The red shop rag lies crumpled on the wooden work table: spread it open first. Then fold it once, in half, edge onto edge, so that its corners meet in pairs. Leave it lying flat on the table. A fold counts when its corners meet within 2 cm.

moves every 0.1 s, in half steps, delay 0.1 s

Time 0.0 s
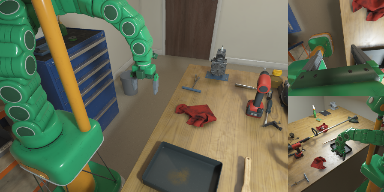C536 R492626433500600501591501459094e435526449

hold
R488488500500498500500
R470470503500496500495
R448446506500492500500
R430424509500488500496
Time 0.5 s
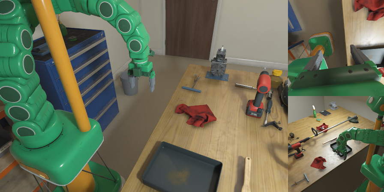C536 R487621434500600501592500461089e431524449

R417412511498486501500
R413408511498484501496
R408406511499486503500
R408406511499486503496
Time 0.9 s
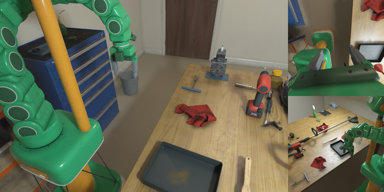C536 R469602436501600501596499471081e409516451

R404410507499484503500
R403414505499482503496e393454474
R399416503500482500500e388452466
R396422498501482497495e384472472
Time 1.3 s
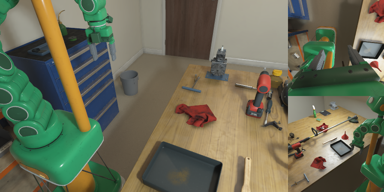C536 R450585437501600500598499481073e384508448

R391426493500482496500e376486474
R390434490500482496495
R387438482500480496500
R386440471502478495494
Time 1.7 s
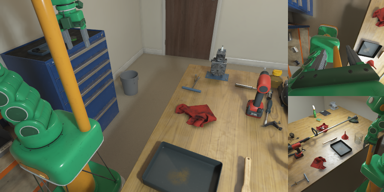C536 R424568434506600502600494497063e357504442

R392444457500478496500e386488442
R398446439496476493494e390482428
R410452424493476492500e399482419
R422458408492476493494e409482404
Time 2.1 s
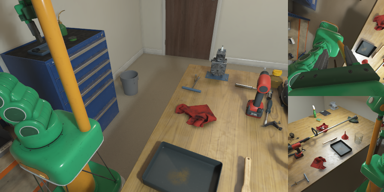C536 R404557425511599503599488512051e331503429

R441466400491478491500e424482391
R465476403491480491500e445486387
R481482408490482494494e464490385
R497490420495486498500e493486387
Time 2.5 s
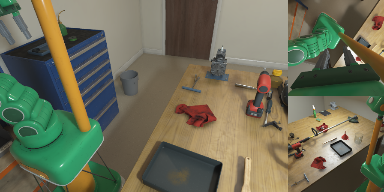C536 R391550403519598500594482530039e314499405

R514496433497488504500e519484394
R525500441498488505500e535486410
R528502443500488504496e539490433
R541508441502488508500e557490433
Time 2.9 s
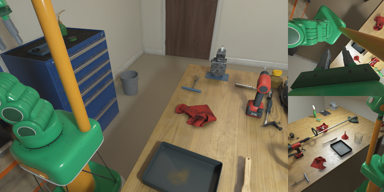C536 R393549390517599501591484538039e317496381

R553512439504488511500e579490420
R564516438505488513496e594492414
R575522434504488516500e609496415
R586528428505486518497e624498418
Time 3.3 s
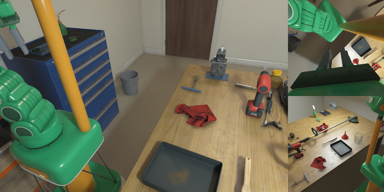C536 R406552375507600507588491547031e333495364

R589528426507484517500e625500425
R586524428506486515500e620502436
R570522441502488512500e597496465
R550516459500492509500e568488495
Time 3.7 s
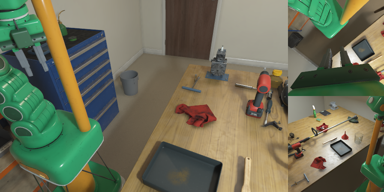C536 R425558360493599512583499556028e361495347

R529508477499496503500e535488506
R511502492500498500497e510494506
R501500497499500498497e500498504
hold
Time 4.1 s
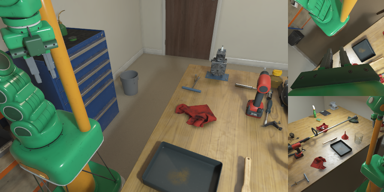C536 R430560356490599513581501559025e370493347

hold
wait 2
R502500499
R503498501
R504496500501498502500e507492508
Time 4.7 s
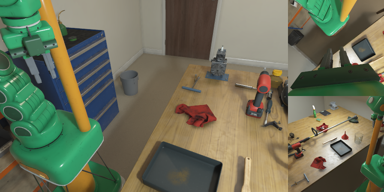C536 R430560356491599512581500558025e370493347

R506496499503498501500e509488513
R508498498e510488515
R508496498503498501500e511486517
R511494499503498501500e515484519
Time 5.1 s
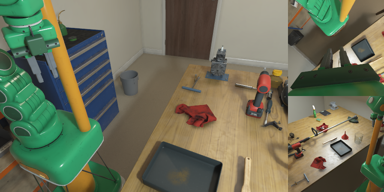C536 R431559355490599513581500559025e372491349

R514496497504498500500e519482522
R519498494504498500500e524482523
R523496492504498500500e530482525
R527496492504496498500e534482525
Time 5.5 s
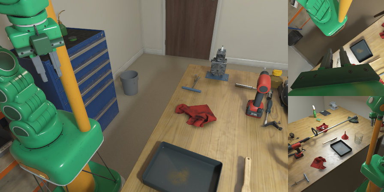C536 R435558355490598516580498560025e376487354

R531498490504496498500e537484525
R536502487505496497500e544484522
R541504482504494495500e550488521
R544506480502494495500e554490519
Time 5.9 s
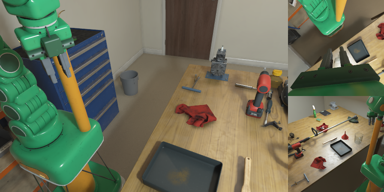C536 R443558352490598520577495563025e385483359

R546510479503494496500e558494514
R548516476504492495500e565498510
R550520470503492494500e567500506
R551524468502492495500e569506501
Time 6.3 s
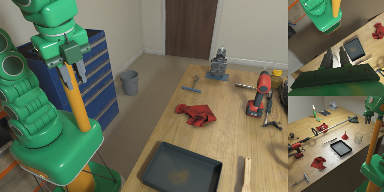C536 R453560347492597522573491567025e398482362

R553530464502490495500e572510495
R552532462503490494500e569514489
R552536458503490494500e569518485
R549540457501488493500e566522482
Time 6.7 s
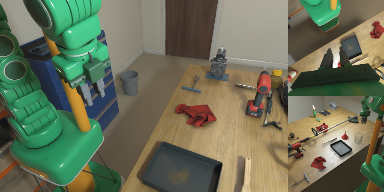C536 R465567339494597524568486572025e414484361

R546542459501488493500e562526480
R543546458502488495500e559530475
R541548459503488494500e555532472
R536548462503490494500e548532471
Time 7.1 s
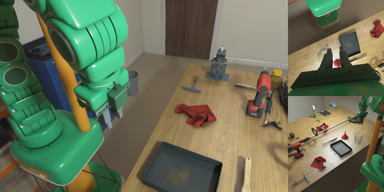C536 R476576330496597525560483578025e429490356

R532548462502490495500e544532472
R529546466502490495500e539532472
R524542469502490495500e534530475
R521540472502490495500e529528477
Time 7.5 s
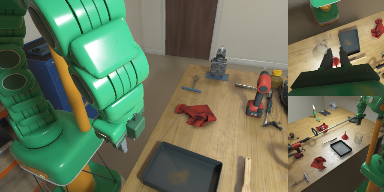C536 R483587322497596527553479582025e440497349

R519538476502492495500e524528478
R514532479502494495500e519524480
R512524484503496496500e515520485
R509520488501496497500
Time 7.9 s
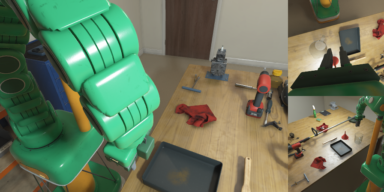C536 R486594317498596528547476585025e446503344

R506514490
R504508495499498498500
hold
hold
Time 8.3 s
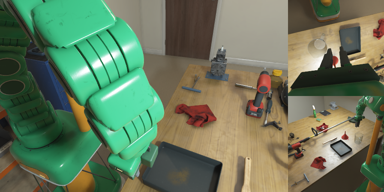C536 R488598315499596529545475586025e448506341

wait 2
R502500499
R507504501
R514508501499498503500
R521512505498498505500
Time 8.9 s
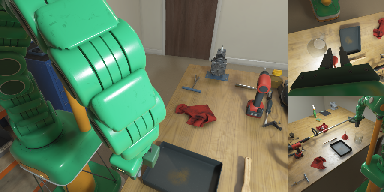C536 R489598315499596529545475586025e448506341

R526518506497498506500
R532522508494498506500
R538524511494496506500
R545528516495494507500
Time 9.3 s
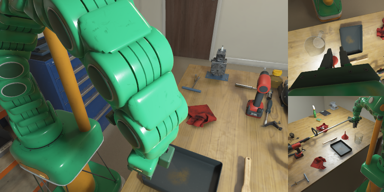C536 R495602317494597525544480587025e455510343

R552530520492494507500
R557534526492494507500
R558540532493494508500
R562544539492492507500
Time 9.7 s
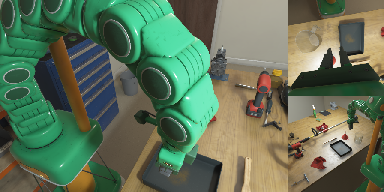C536 R507610322486597520541487590025e466517346

R567544548491490505500
R568550558492490507500
R569554567492490507500e560546538
R567552577493488504500
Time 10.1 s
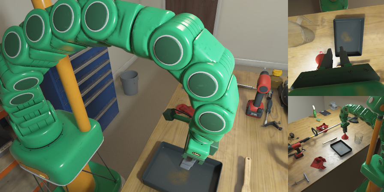C536 R522620333480597512535496594025e479528353

R565556585495488503500
R562558592494488501500
R558556603494486501500
R552556608496486500500
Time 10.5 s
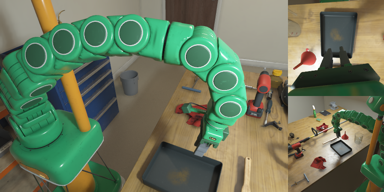C536 R536632352476597505525502597025e491539363

R546554614497488499500
R539552618499488498500
R530552618500488500500
R524544619501488497500
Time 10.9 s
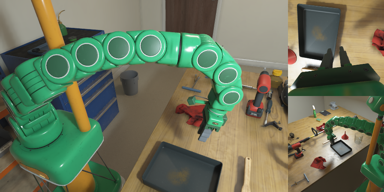C536 R546644377476597500516504599025e499552376

R517540618503488496500
R510538613504488498500
R505534605502490499500
R502528599504492498500
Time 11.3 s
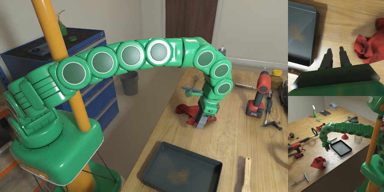C536 R549653402477597498507503600025e503561390

R498524588504492498500
R495520578504492498500
R494516565504494498500
R494512556
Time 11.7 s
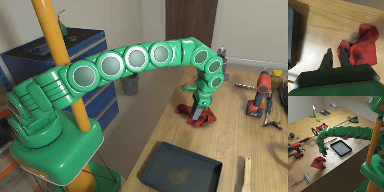C536 R548658421478598499501502600025e504567400

R495508541503498501500
R498504526503498501500
R498502513502498499500
hold
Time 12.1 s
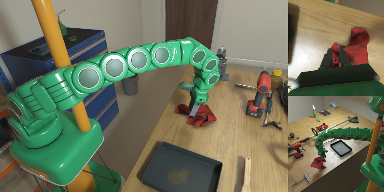C536 R548660429478598499499500600025e504570405

R500498500
hold
hold
R498518496e502502508
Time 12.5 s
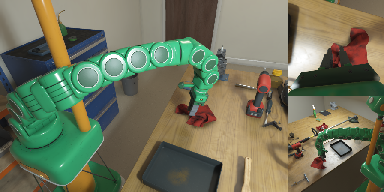C536 R547660429478598500499500600025e504570405

R496538493e502502517
R493548492e502512512
R492548493
R494538494
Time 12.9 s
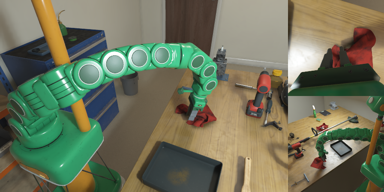C536 R546668428478598500499500600025e505571407

R495526496
R497520499
R498516501
R498510501
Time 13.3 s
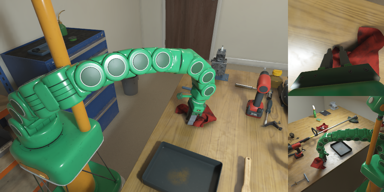C536 R546674427478598500499500600025e505575407

hold
R499502498
hold
hold
hold
R497504499
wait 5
R498504501500500500494
hold
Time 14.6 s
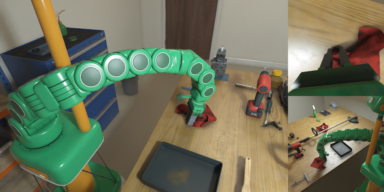C536 R546675427479598500499500600025e505576407

hold
hold
R499504498501500502493
hold
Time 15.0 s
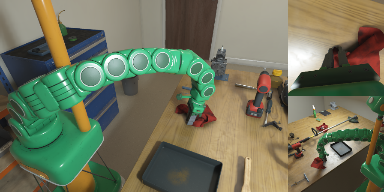C536 R546675427479598500499500600019e505576407

hold
hold
R498504501498500501496
hold
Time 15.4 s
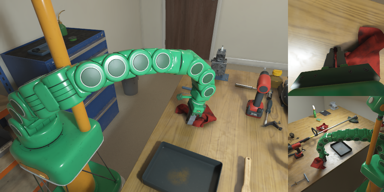C536 R546675427479598500498500600012e505576407

hold
R497504499
R497504499500500500495
hold
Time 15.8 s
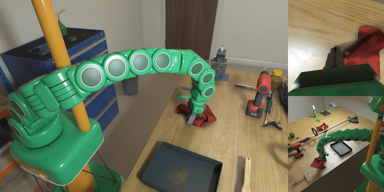C536 R546675427479598499498500600006e505576407

hold
hold
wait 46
R498494496503494501500e498492501
R495474491504480500500e494470506
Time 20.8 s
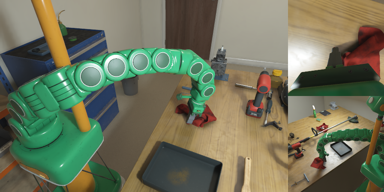C536 R546675427479598499498500600000e505576407

R495454487506470499500e487458505
R498444483506466499500e482454501
R497444481506464499500e483456498
R495446482506464499500
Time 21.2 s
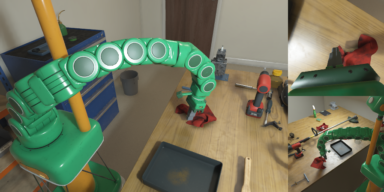C536 R545665424480598500475495597000e502568408

R494446481506466499500
R494444476507466501500
R495442473507464501500
R494442472507464501500
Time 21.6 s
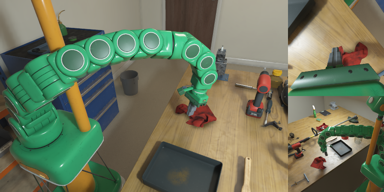C536 R544653419481598499450491586000e497560405

R493446470507468501500e483470477
R493454474507470501500
R495468482505478502500
R498486492501490502500
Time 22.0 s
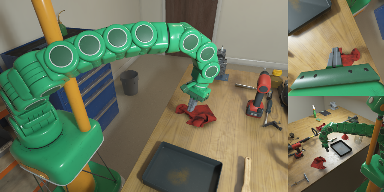C536 R542642413481598500431487571000e493554400

hold
hold
R498500501500502500500
R499504503500506500500
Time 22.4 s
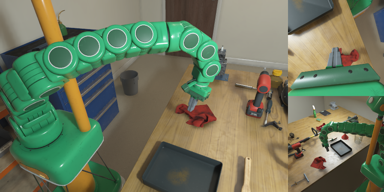C536 R542641413480598499430486570000e493553399

R504510507497512499500
R507516512497520499500
R507524517495528498500e509514509
R507532521495534498500e510520510
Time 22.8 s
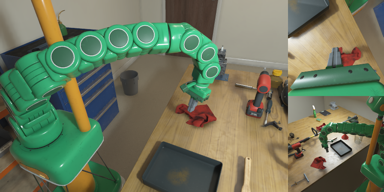C536 R543643414481598500436487576000e494554400

R509538525495540498500e513522516
R507542526493544499500e514524517
R505546527493544499500e513526520
R504546528493544499500e511524524
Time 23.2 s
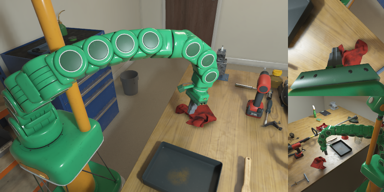C536 R544651419481598501461492592000e497559403

R501544527493542499500e510524522
R500542525493538499500e507524521
R500536521493532499500e506520519
R498528517496524500500
